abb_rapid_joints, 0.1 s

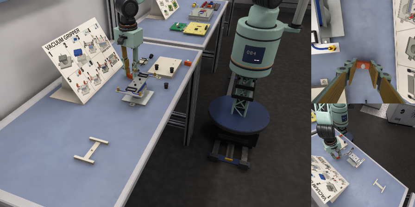R joints 40 54 79 0 47 152, 741 -595 35, 0 0 -100, -21 -98 0, 39. Torso joints 155. Base. Camera 1777 -49 682, -75 -29 -59, -36 93 0
MoveAbsJ [39.9,54.4,79.1,-0.1,46.6,152.5], vmax, fine, tool0;
g_MoveTo 38.5;
Set_torso [155.0];
Set_base [0.0,0.0,0.0];

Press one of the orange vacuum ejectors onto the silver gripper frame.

MoveAbsJ [39.9,53.7,78.7,-0.1,47.8,152.4], vmax, fine, tool0;
g_MoveTo 0.0;
